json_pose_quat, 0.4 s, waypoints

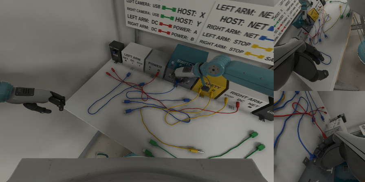R 530 -239 66, 24 -12 -96, 47 88 1, 13, tips 15 34 124, 23 63 126, 5 61 125. L 312 330 152, 0 0 -100, -42 91 0, 28, tips 15 -25 124, 24 -68 126, 6 -68 125. Base. Head 0 55. Camera 126 0 546, 57 0 -82, 0 -100 0
{"right": {"position": [0.530, -0.239, 0.066], "rotation": [0.134, 0.242, 0.960, -0.031], "gripper": 0.013, "thumb": [0.015, 0.034, 0.124], "index": [0.023, 0.063, 0.126], "middle": [0.005, 0.061, 0.125]}, "left": {"position": [0.312, 0.330, 0.152], "rotation": [0.002, -0.214, 0.977, 0.000], "gripper": 0.028, "thumb": [0.015, -0.025, 0.124], "index": [0.024, -0.068, 0.126], "middle": [0.006, -0.068, 0.125]}, "base": [0.000, 0.000, 0.000], "head": [0.001, 0.965]}

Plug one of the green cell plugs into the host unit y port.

{"right": {"position": [0.468, -0.284, 0.099], "rotation": [0.119, 0.276, 0.953, -0.033], "gripper": 0.028, "thumb": [0.016, 0.026, 0.124], "index": [0.023, 0.069, 0.126], "middle": [0.006, 0.069, 0.125]}, "left": {"index": [0.024, -0.068, 0.125], "middle": [0.007, -0.068, 0.125]}}
